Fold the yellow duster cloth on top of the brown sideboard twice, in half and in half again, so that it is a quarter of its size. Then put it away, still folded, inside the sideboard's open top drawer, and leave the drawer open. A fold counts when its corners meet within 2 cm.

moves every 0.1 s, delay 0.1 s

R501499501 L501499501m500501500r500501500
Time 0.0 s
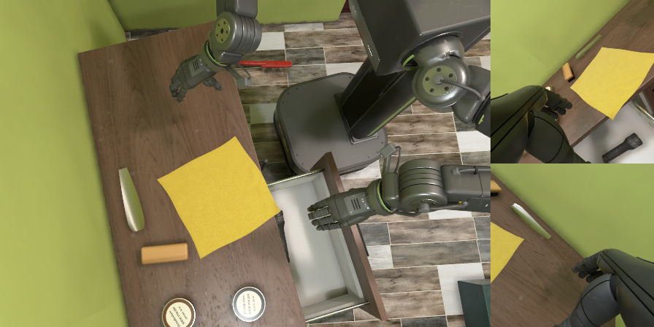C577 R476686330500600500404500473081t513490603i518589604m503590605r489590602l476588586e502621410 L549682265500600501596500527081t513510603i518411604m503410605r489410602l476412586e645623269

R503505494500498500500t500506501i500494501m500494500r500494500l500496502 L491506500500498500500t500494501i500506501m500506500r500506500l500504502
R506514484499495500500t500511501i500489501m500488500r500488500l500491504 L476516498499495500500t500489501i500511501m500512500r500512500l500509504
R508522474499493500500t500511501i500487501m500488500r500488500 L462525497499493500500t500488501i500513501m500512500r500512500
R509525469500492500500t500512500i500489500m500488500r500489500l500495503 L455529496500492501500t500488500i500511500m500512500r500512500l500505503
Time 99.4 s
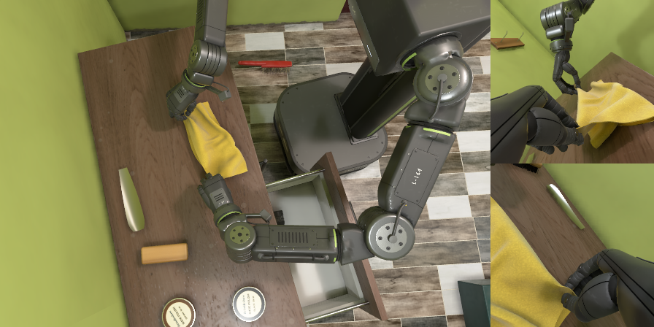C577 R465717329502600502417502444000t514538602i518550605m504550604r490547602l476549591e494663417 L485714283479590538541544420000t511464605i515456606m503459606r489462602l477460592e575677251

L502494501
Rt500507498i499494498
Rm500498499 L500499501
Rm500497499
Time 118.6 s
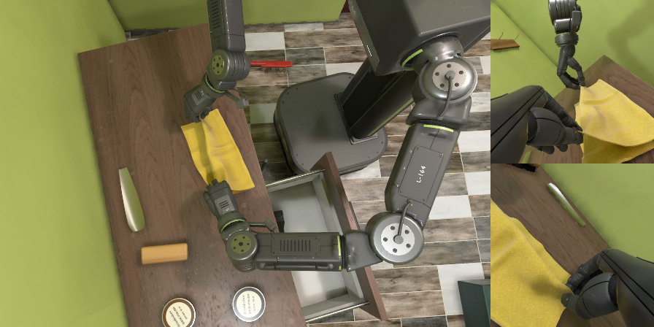C577 R473720327500600501411500454000t514538602i517550605m504548605r490544602l477545591e494651410 L486717278483591538539541418000t511463605i515455606m503459606r489462602l477460592e571670251

R494510498 L491514497
R498506499 L495509498
hold
R501500501
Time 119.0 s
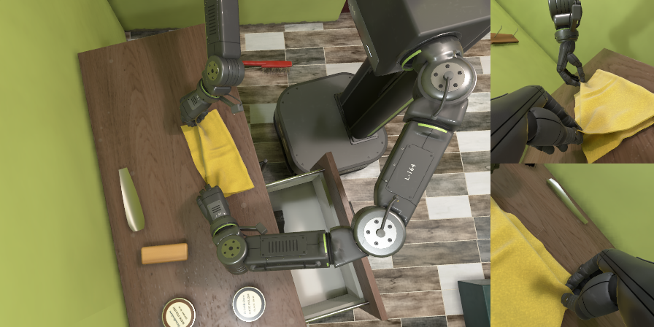C577 R470724326500600500411500454000t514538602i517550605m504548605r490544602l477545591e494653408 L483722277483591537539541418000t511463605i515455606m503459606r489462602l477460592e567672253

hold
hold
R499494500
R497490499 L500498501
R495489499
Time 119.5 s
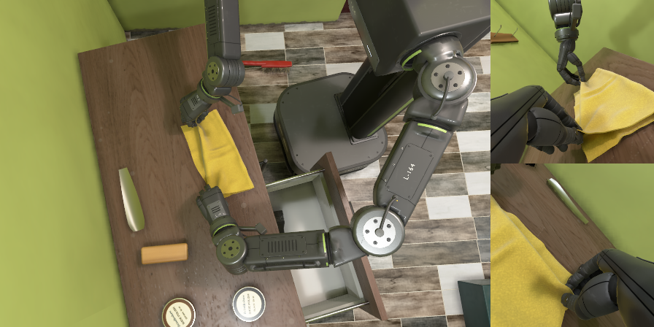C577 R470723326500600500411500454000t514538602i517550605m504548605r490544602l477545591e494652408 L483722277483591537539541417000t511463605i515455606m503459606r489462602l477460592e567672253

R495493499
R498500500
R502506502 L501500502
R506509504
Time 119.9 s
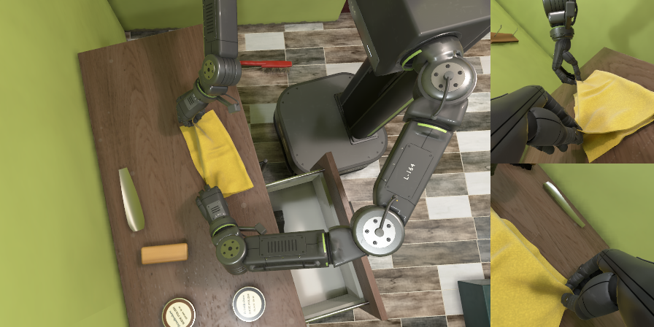C577 R469721325500600500411500454000t514538602i517550605m504548605r490544602l477545591e495652408 L483722277483591537539541417000t511463605i515455606m503459606r489462602l477460592e567672253

R507509505 L501501501
R506507504 L501501501
R503505502
R499502500t500504498i500494498m500499499r500502500l500502500 Lt503487496i502509497m500502498r500496501l499497500
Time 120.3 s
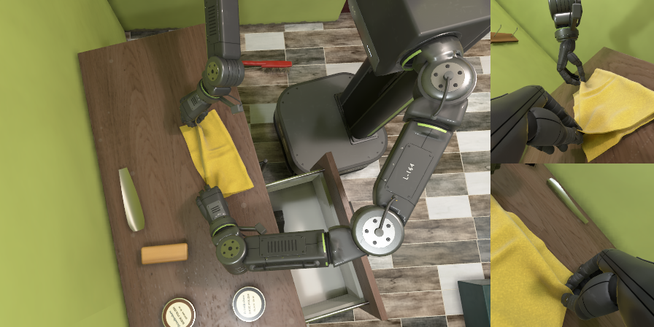C577 R470724326500600500411500455000t514538602i517550605m504548605r490544602l477545591e494653409 L483722277483591537539541417000t511463605i515455606m503459606r489462602l477460592e567673253

R496501498t499496501i500498499m500501500r500505500l500505500 Lt502494498i502507498m500501498r500497500l500497500
R494499497t499486502i500505500m500507500r500509500l500509500 L501499501t501505499i502497500m500494499r500492500l499492501
R493499497t499489502i500502500m500503501r500506500l500506500 L501499500t501501499i501501499m500501499r500498500l500496500
R494499498t499487501i500508500m500507500r500508500l500508500 L502498499t502505499i501495500m500496500r500494500l501495500
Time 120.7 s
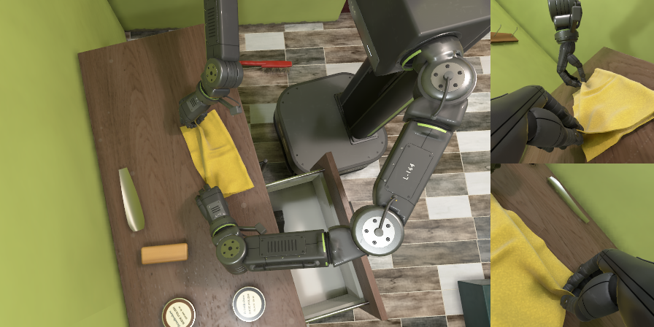C577 R469725325500600501411500454009t513530604i517551605m504552605r490550602l477552592e495654407 L483723277483591537539541418000t511466605i517455606m503455605r489456602l476455592e567673253

R495499498t500496500i500502500m500502500r500503500l500504500 L502498499t502501499i501495500m500499500r500498500l500499500
R496499499t500493500i500507500m500507500r500508500l500508500 L503497498t502506499i501491498m500493500r500493500l500495500
R497498499t500498500i500502500m500502500r500503500l500503500 L504497496t501510500i501487499m500489500r500493500l499490500
R498498499t500493500i500507500m500507500r500507500l500507500 L505497493t500513501i500486499m500488500r500489500l500489500
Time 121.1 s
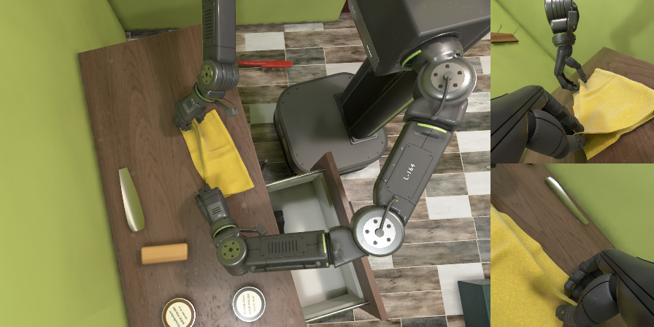C577 R467725324500600500411500454021t512523604i517556605m504556605r490556602l477558592e495654406 L483722276483591537539541418003t513469604i518453607m503453605r489453602l477452592e567673253

R498498500t500493500i500507500m500507500r500507500l500507500 L506496490m500490500
R498499500m500506500 L507492487r500492500l501493500
L508488486t500502500
R500499501 L506489490
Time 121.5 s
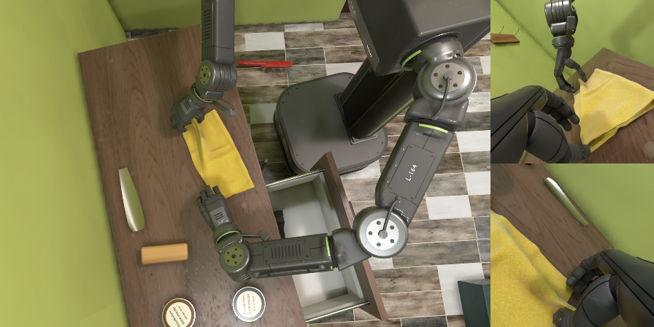C577 R466725324500600500411500455037t512515604i517564605m503564605r490565602l477567592e495654406 L485720271483591537539541418029t513481605i518440606m503439605r489440602l477439592e569672252

hold
hold
R500499501
hold
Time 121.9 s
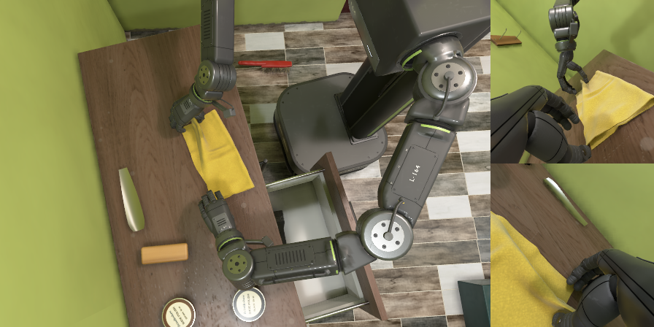C577 R466725324500600500411500454038t512514604i517565605m503565605r490565602l477567592e495654406 L486718269483591537539541418030t513482605i518439606m503439605r489439602l477437592e570671251

R501498501t500503500i500498500m500497500r500497500l500497500 L501498502499500500500
R503496502t500504500i500499500m500499500 L504495502497499499500
R506493503t501509499i500497500m500498500r500495500l500495500 L506491501494499498500
R508492502t500504500i500496500m500496500r500496500l500496500 L508487501493499497500
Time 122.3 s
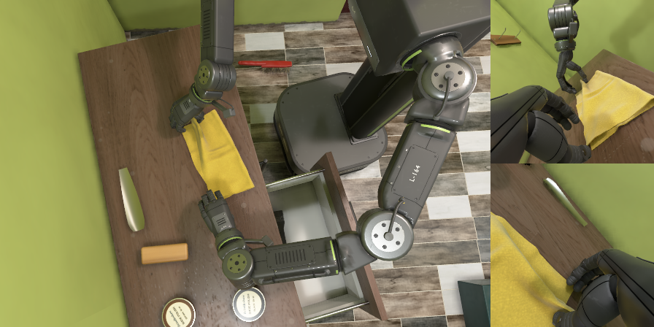C577 R466724324500600500411500454034t512517604i517564605m503563605r490563602l477564592e495654406 L487718269483592535540539417030t513482605i518439606m503439605r489439602l477437592e572670250

R510493500t500503500i500496500m500495500r500495500l500495500 L509486501492499496500
R509495500t500502500i500496500m500495500r500496500l500496500 L509486501492499496500
R507498501t500503500i500496500m500495500r500495500l500495500 L509487501492499496500
R505500502t500503500i500496500m500496500l500497500 L508487501492498496500
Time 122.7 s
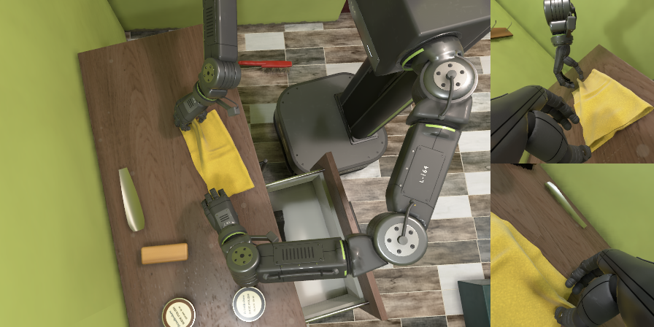C577 R469722324500600500411500455025t513521604i517559605m504558605r490558602l477559592e495653406 L489714269487595527542530414030t513482605i518439606m503439605r489439602l477437592e574666249

R504502503t500499500i501500500m499500500 L508486501493498496500
R504504503t500504500i500498500m500499500 L509487502493499496500
R503506503t500501500m500499500 L508487501493499496500
R503507502t500503500 L506491502
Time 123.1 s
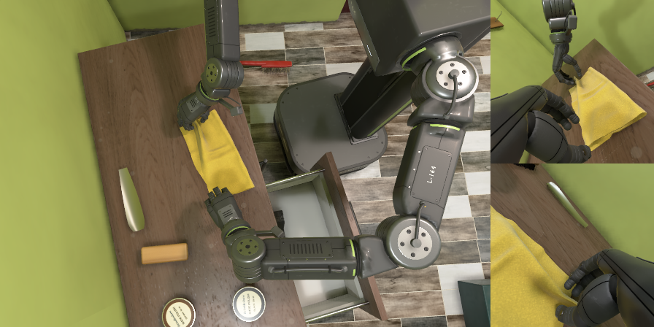C577 R470723324500600500411500454019t513524604i518556605m503555605r490554602l477556592e495653407 L493709269491598516545519413030t513482605i518439606m503439605r489439602l477437592e578661247

R502507502t500508498i500495499m500497499 L503495501497500499500
Rt500501500i500499500m500499500r500497500l500497500 L501498501499500500500
Rt500498500r500501500l501500500
Rt500495501m500501501r500501500
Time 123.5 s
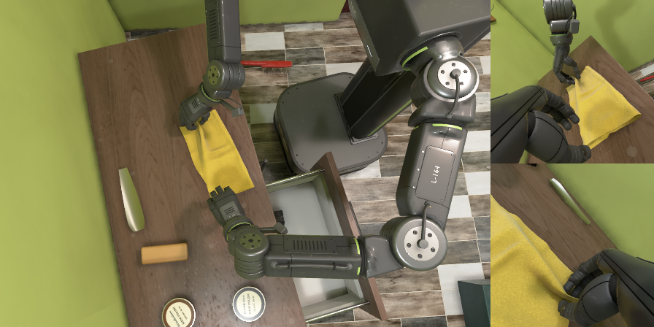C577 R471725325500600500411500455011t513529603i517552605m503553605r490554602l477556592e495654407 L494708268493599513546515412030t513482605i518439606m503439605r489439602l477437592e578661247

Rl500501500
hold
Rt500502500i500498500m500497500r500497500l500498500
Rt500504500i500496500m500494500r500494500l500495500 L501499501
Rt500504500i500496500
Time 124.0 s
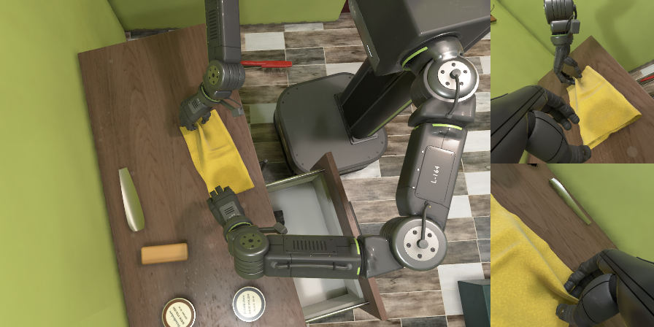C577 R471725325500600500411500454015t513525604i517553605m503552606r490553602l477555592e495654407 L494708269493599513546515413030t513482605i518439606m503439605r489439602l477437592e578661247

Rt500504500i500496500m500494499r500494500l500495500
Rt500504500i500496500m500494499r500494500l500495500
Rt500504500i500495500m500495500r500494500l500495500
Rt500504500i500495500m500496500r500494500l500495500
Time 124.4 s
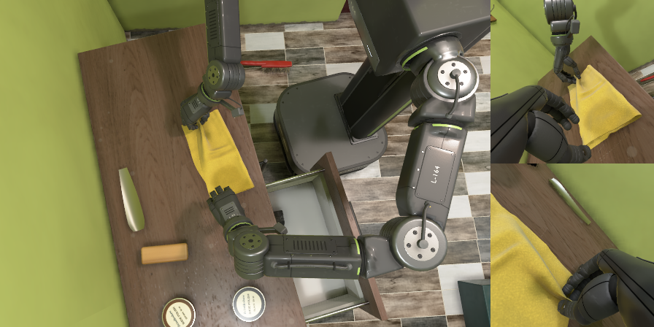C577 R471725325500600500411500455003t513530604i517548605m503545605r490545603l477548592e495654407 L494708268493599513546515413030t513482605i518439606m503439605r489439602l477437592e578661247

Rt500504500i500495500m500495500r500494499l500495500
R501499501499500500500t500505500i500495499m500495500l500495500
R501496501497500504500t500506500i500494499m500495500l500495500
R501493502495500510500i500494498r500499500
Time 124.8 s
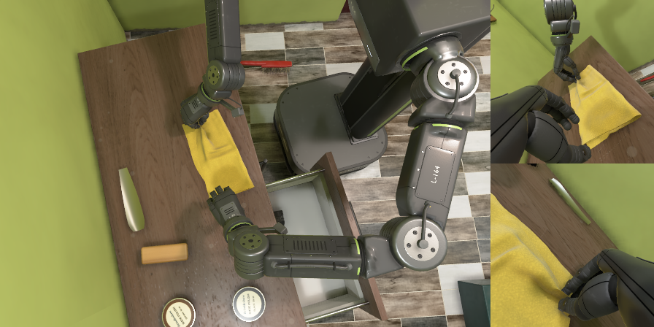C577 R471725324500600500411500454000t513531605i518544606m503542606r489539602l476543592e495654407 L494708268493599513546515413030t513482605i518439606m503439605r489439602l477437592e578661247

R501489502493500515500t500509498i500495499m501496498
R502487502491500517500t500514495i499493497m501494497
R503487502490500518500t501518493i498490496m501493496
R503489502490500517500
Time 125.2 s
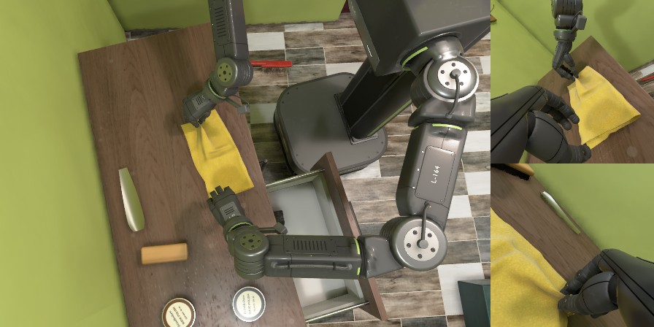C577 R470722324485599493412483455000t513531606i518542606m503541607r489538602l476540592e494654409 L494708268493599513546515413030t513482605i518439606m503439605r489439602l477437592e578661247

R502493502493500512500
Ri500492497m501495497
hold
hold
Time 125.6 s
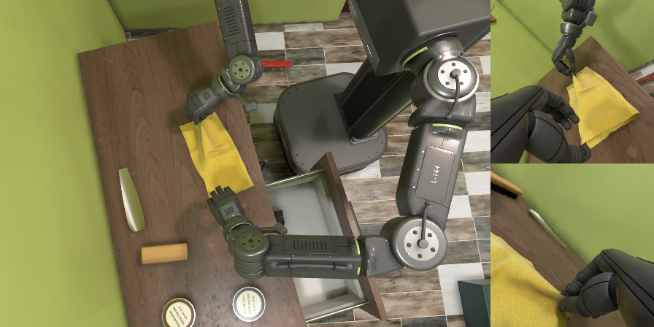C577 R470719324469594484416465457000t512531606i517541605m503540606r489538602l476540592e494655411 L494708268493599513546515413030t513482605i518439606m503439605r489439602l477437592e578661247

R503504502500500501500
R506507503
R508510504501500500500
R509509505502500498500
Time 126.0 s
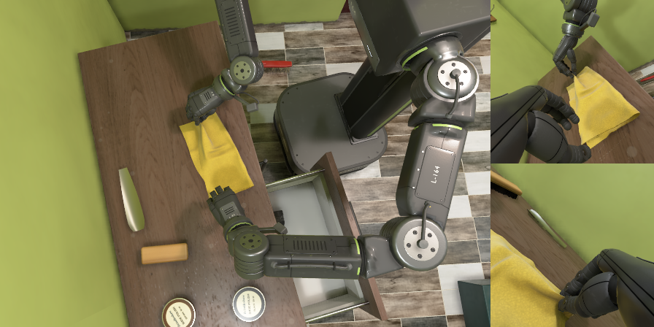C577 R471721325468593484417465457000t513531606i518541605m503540606r489538602l476540592e494657411 L494708268493599513546515413030t513482605i518439606m503439605r489439602l477437592e578661247

R509507505503501494500
R508505505504501492500
R506503504503500493500
hold
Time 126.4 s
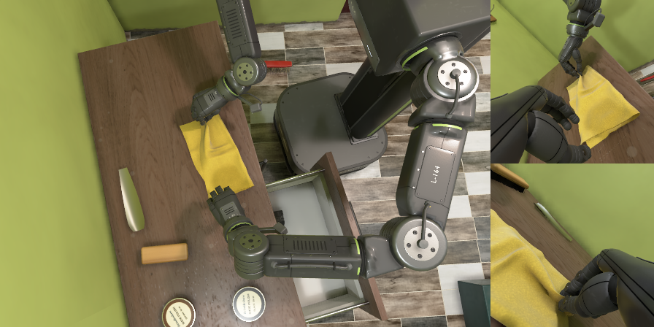C577 R474723326474596487415471457000t513531606i518541605m503540606r489538602l476540592e494657411 L494708268493599513546515413030t513482605i518439606m503439605r489439602l477437592e578661247

hold
hold
R499500501503502494500
R498501500506505488500
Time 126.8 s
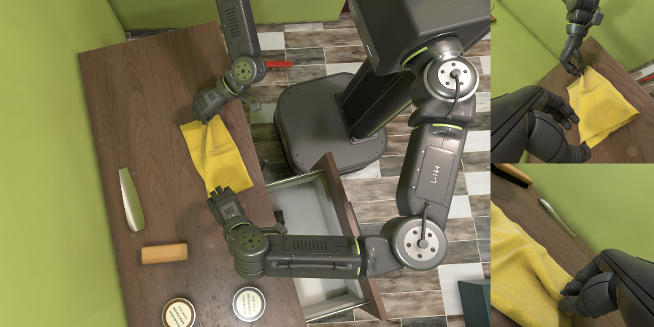C577 R475724327477597489414474456000t513531606i518541605m503540606r489538602l476540592e494656411 L494708268493599513546515413030t513482605i518439606m503439605r489439602l477437592e578661247

R498501500508507484500t501513495i500496498m500499498r500504501l499504500
R500501500507507484500t500509497i500498499m500501498r500504500l500504500
R503501501505506487500t500500498i500507500m500508499r500510500l500510500
R505500502503505492500t500504499i500505501m500503500r500504500l500504500
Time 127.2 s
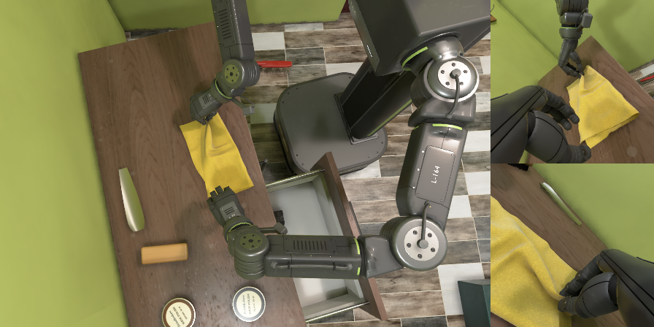C577 R475725327493600497408492461000t513531606i518542605m503541605r489541602l476542592e494655408 L494708268493599513546515413030t513482605i518439606m503439605r489439602l477437592e578661247

R505500503502504496500t500498499i499509499m500508500r500507500l500506500
R505500503501502498500t500491500i499512499m500511500r500510500l500507500
Rt500490500i500509499r500510500l501510500
Ri500505500l501507500
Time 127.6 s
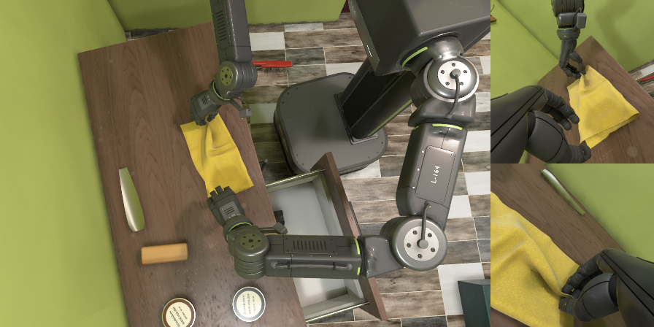C577 R476725327500600501406500466008t513530604i517551605m503550605r489550602l476550592e495654407 L494708268493599513546515413030t513482605i518439606m503439605r489439602l477437592e578661247

Rl501505500
Rl500502500
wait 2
R501500501
R501501501
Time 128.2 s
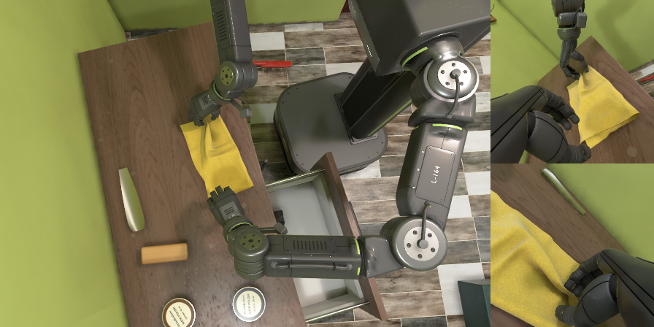C577 R477725327501600501406501466021t513523604i517556605m503556605r489557602l477558592e495655407 L494708268493599513546515413030t513482605i518439606m503439605r489439602l477437592e578661247

R501502501
hold
hold
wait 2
R501501501m500501501
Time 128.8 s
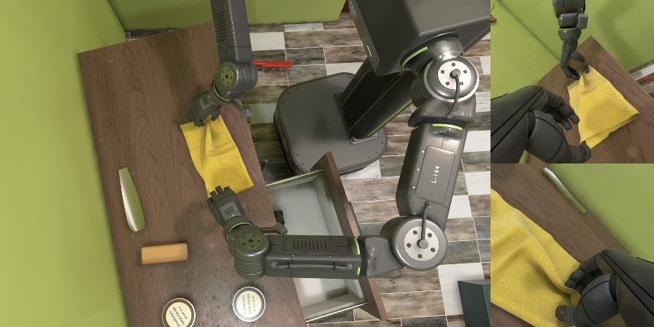C577 R477726327501600501406501466021t513523604i517556605m503556605r489557602l477558592e495655407 L494708268493599513546515413030t513482605i518439606m503439605r489439602l477437592e578661247

R501502501
R501503502
R501504502
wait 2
R500503501t500497500i500503501m500504501r500503500l500503500
R499503501500500500500t500496500i500504501m500505501
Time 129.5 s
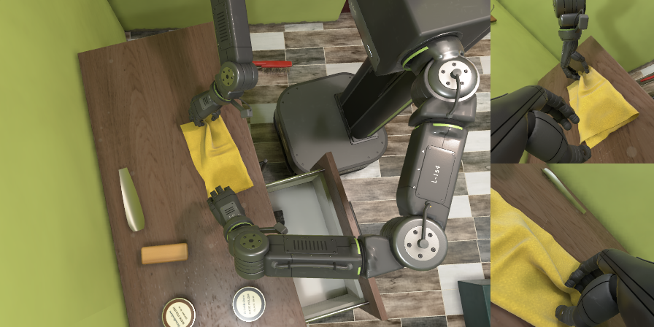C577 R477726327500600501406500466021t513522604i517556605m503556605r489557602l477559592e495655407 L494708269493599513546515413030t513482605i518439606m503439605r489439602l477437592e578661247

R498502501t500496500i501505501m500506502
R498502500t500493500i501508500m500508501r500503500l500503500
R497502500500500500500t500495500r500502500l500502500
R497502500t500492500i500511500m500511501r500505500l500505500
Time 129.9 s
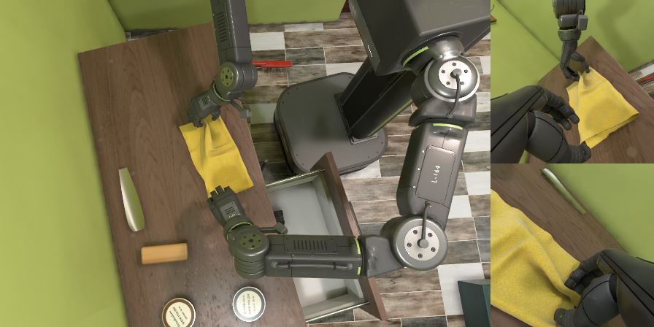C577 R476726327500600500406500466031t512517604i518560605m503560605r489561602l477563592e495655407 L494708269493599513546515413030t513482605i518439606m503439605r489439602l477437592e578661247

R496502500m500509501r500503500l500503500
R496502500t500490500i500511500m500512501r500506500l500506500
R496502500r500504500l500504500
R497502500t500491500i500510500m500512501r500506500l500505500
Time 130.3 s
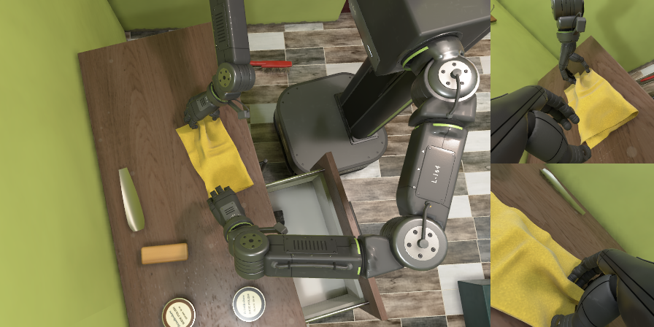C577 R475726326499600500406500466046t512510604i518569605m504568605r489566602l477568592e495655406 L494708269493599513546515413030t513482605i518439606m503439605r489439602l477437592e578661247

R497502500
Ri500504500l500502500
Rt501506500i500497500m500500501r500497500l500497500
Rt501515499i500492500m500495500
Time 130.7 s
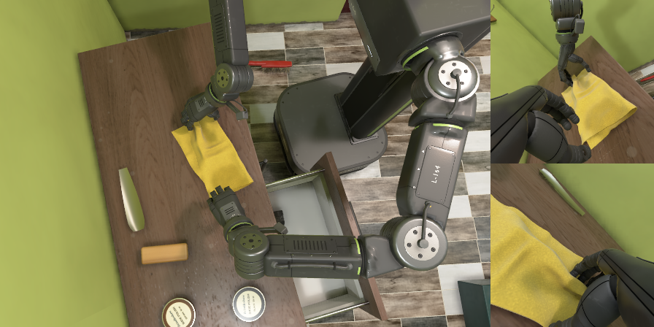C577 R474726326499600500406499466059t512503604i518577605m503574605r489570602l477571592e495656406 L494708268493599513546515413030t513482605i518439606m503439605r489439602l477437592e578661247

Rt501520498i500489500m500493500
Ri500491500
R501501502i500493500m500494500r500496500l500497500
Rt500504500i500493500m500494500r500494500l500495500
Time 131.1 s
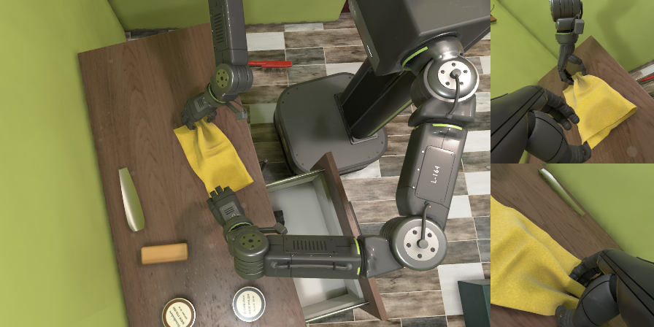C577 R473726326499600500406499466032t513523603i518567605m503568605r489567602l477568592e495656406 L494708268493599513546515413030t513482605i518439606m503439605r489439602l477437592e578661247

Rt500501501m500495500r500494500l500494500
Rt500499501m500496500r500495500l500495500
Rt500499501i500497500m500497501r500496500l500496500
Rm500497500r500496500l500497500
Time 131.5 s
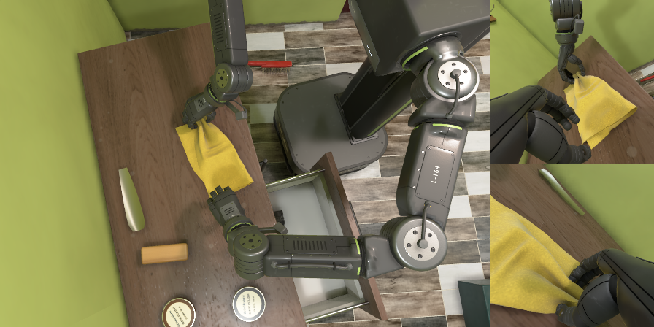C577 R473726326499600500406499466026t513524604i518563605m504562605r489559602l476561592e495656406 L494708268493599513546515413030t513482605i518439606m503439605r489439602l477437592e578661247

Rt500501500i500497500l500497500
Ri500497500m500498500r500498500
Rr500498500l500498500
R501499501500500500500t499499500i500499500m500500501r500501500l500501500
R501498501t499492501i500505500m500506501r500508500l500508501
R501494502t499484501i500511500m500512500r500514500l500515500
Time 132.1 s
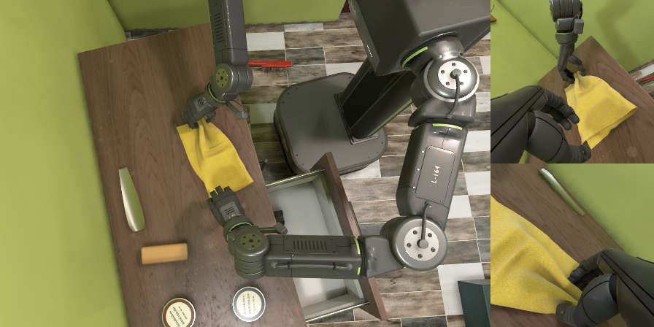C577 R473726326499600500406499466024t513524604i518561605m504560605r489557602l476558592e495655406 L494708268493599513546515413030t513482605i518439606m503439605r489439602l477437592e578661247

R501488502499500499500t500483501i500512500m500513500r500516500l500515499
R500482503t500488500m500509500l501510499
R499478504499498499500
R498480506499494501500t500506500i500495500m500495500r500496500l501495500
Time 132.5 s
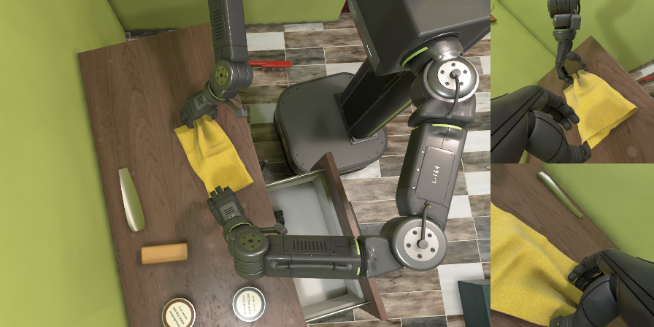C577 R474723326500600500406500466053t513507605i518573605m503572605r489573603l476575592e495654407 L494708268493599513546515413030t513482605i518439606m503439605r489439602l477437592e578661247

R497487508499489504500t500506500i500495500m500495500r500496500l500495500
R497493509497485506500i500495500m500495500r500496500l499498499
R496497510497483506500i500499500m500499500r500496500l499499499
R497498509496482506500t500506499i500496500m500498500
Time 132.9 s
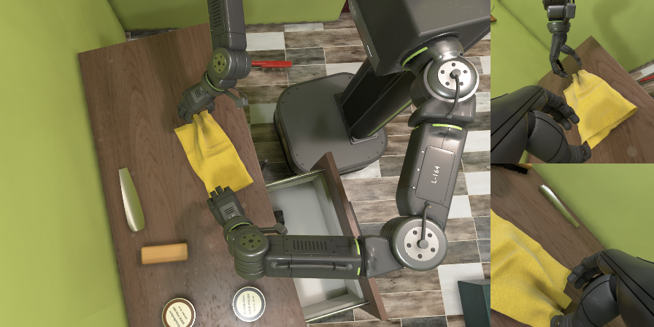C577 R472717328496600498411496455044t513511605i518568605m504568605r489570603l477569593e494650413 L494708268493599513546515413030t513482605i518439606m503439605r489439602l477437592e578661247

R497499508496482506500t500500499i500499500m500499500l500501499
R496499508495482506500t500505500i500496500m500497500l500499499
R496499508495482506500t500498500i500499500m500499500
R496499508495482505500m500499500l500499500
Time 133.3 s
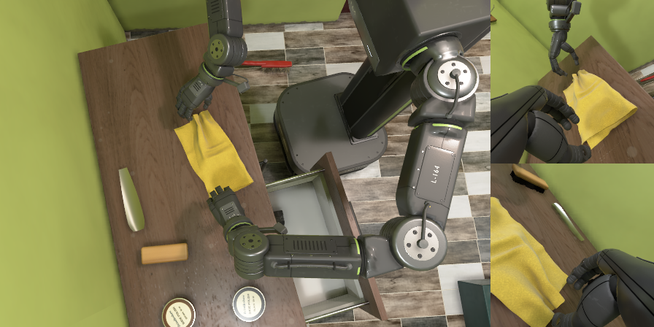C577 R470717331489599491425486435038t513515604i518565605m504566605r489567603l477568591e493651423 L494708268493599513546515413030t513482605i518439606m503439605r489439602l477437592e578661247

R497499508494482505500t500498500i500501500
R496500508494482504500
R496500507494482504500
R496500507494482504500
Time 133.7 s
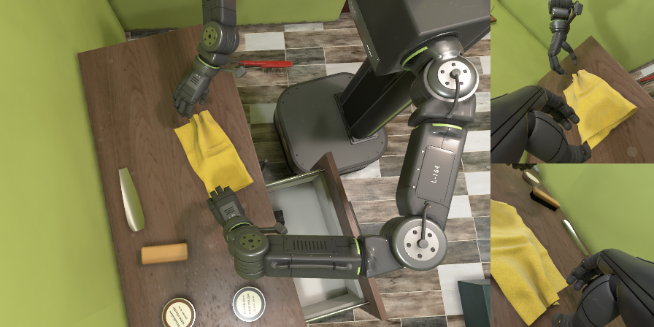C577 R469717333487598482441478423040t512513604i518565605m504566605r489567603l477568592e494652429 L494708268493599513546515413030t513482605i518439606m503439605r489439602l477437592e578661247

R496500506493481504500
R496501506493481503500
R496502506493482502500
R496502505493482502500
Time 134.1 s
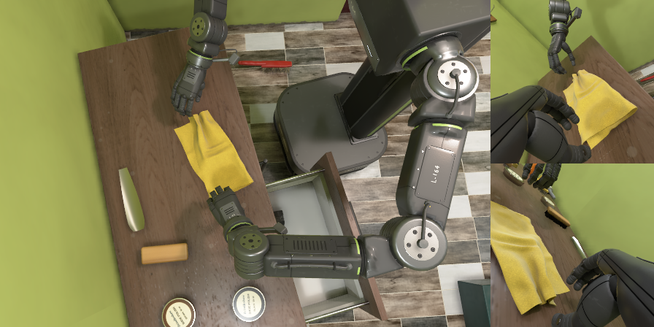C577 R467717334488595471464468412040t512513604i518566605m504566605r489567603l477568592e494651435 L494708269493599513546515413030t513482605i518439606m503439605r489439602l477437592e578661247

R496502505493482502500
R496502505493482502500
R496503505493482501500e499492486
R496503504493482500500e498496481
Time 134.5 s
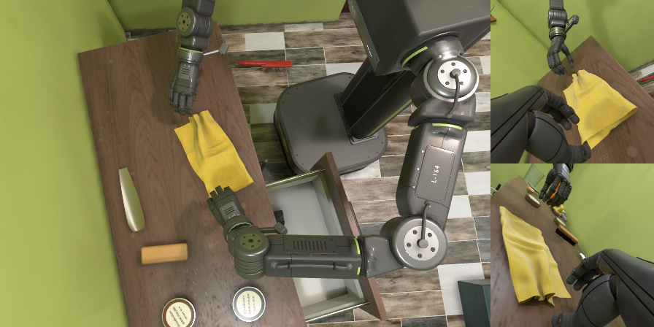C577 R466718335492592462482461410040t512513604i518566605m504566605r489567603l477568592e494649433 L494708268493599513546515413030t513482605i518439606m503439605r489439602l477437592e578661247

R496503503493482500500e498499479
R498502503494485500500e498504483
hold
hold
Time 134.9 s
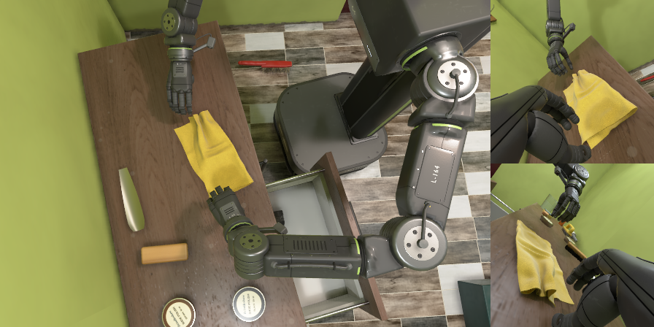C577 R464719336501589453502453412040t512513604i518566605m504566605r489567603l477568592e494648428 L494708268493599513546515413030t513482605i518439606m503439605r489439602l477437592e579661247

R501500501500499500500
hold
hold
hold
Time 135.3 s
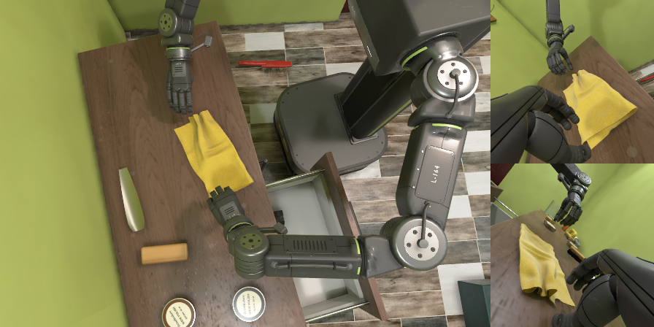C577 R465719336503588453505453412040t512513604i518566605m504566605r489567603l477568592e494649427 L494708268493599513546515413030t513482605i518439606m503439605r489439602l477437592e579661247

R501498500505505500500t500505500i500495500m500495500r500494500l500495500
R502496498510510501500t500510500
R502495496514513501500t500504500i500495500m500495500r500494499l500495500
R503496496515514502500t500504500i500495500m500495500r500494499l500495500
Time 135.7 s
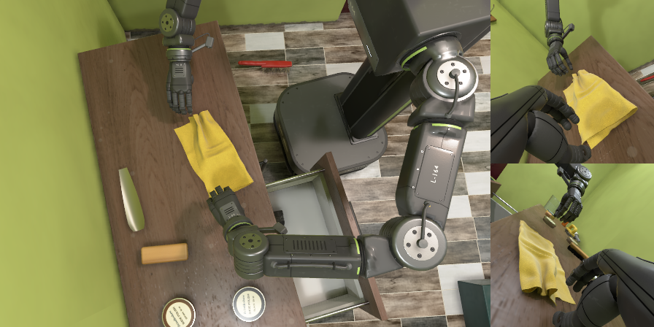C577 R465719336501590457500457410032t513517604i518562605m504562605r489562603l477564592e494646426 L494708269493599513546515413030t513482605i518439606m503439605r489439602l477437592e579661247

R502497496515514502500t500501500i500497500m500497500l500495500
R502498496515514502500t500504499m500499499r500497500
R502498496515514501500t500501500i500498500m500498500
R502499496515514501500t500501500m500499500
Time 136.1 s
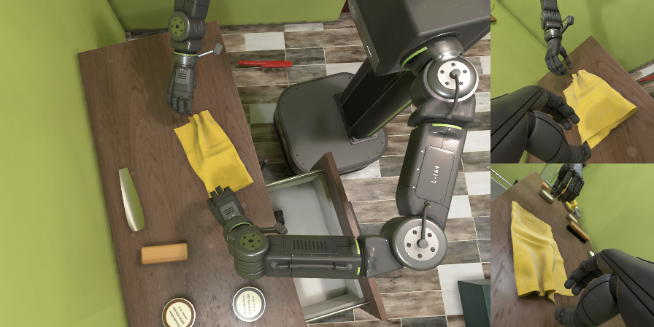C577 R465719335493597475485474405024t513521604i518558605m504558605r489556602l477558592e495637421 L494708268493599513546515413030t513482605i518439606m503439605r489439602l477437592e579661247

R501499496514514502500t501506499i500496499m500498500
R501500497513512502500t500500501i500499500m499500500e512481467
R502501498513512502500t500505499i500497499m500498499e509489474
R502502498514512501500t500498500i500501500m500499500e506497478
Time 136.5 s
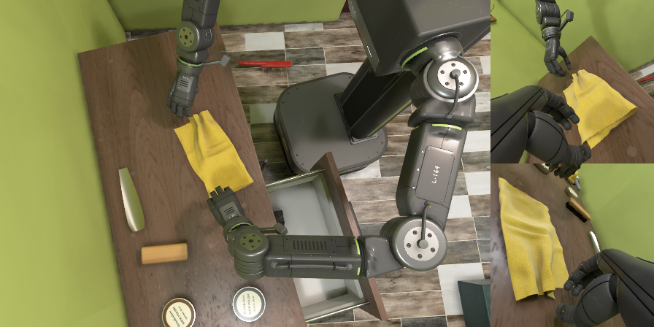C577 R465718333489599493469490406018t513525604i518555605m503556605r489556602l477558592e500627409 L494708268493599513546515413030t513482605i518439606m503439605r489439602l477437592e578661247

R503504498513511500500t500499500e504502481
R505508498508507500500e500508489
R505512499e496513497
R505514500e494516501
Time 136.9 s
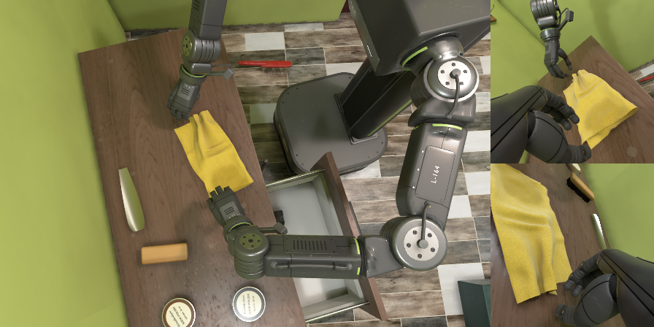C577 R465720333489599510457504410019t513524604i518555605m503555605r489556602l477558592e501627403 L494708268493599513546515413030t513482605i518439606m503439605r489439602l477437592e578661247

R503512501e495513502
Re497508502
hold
hold
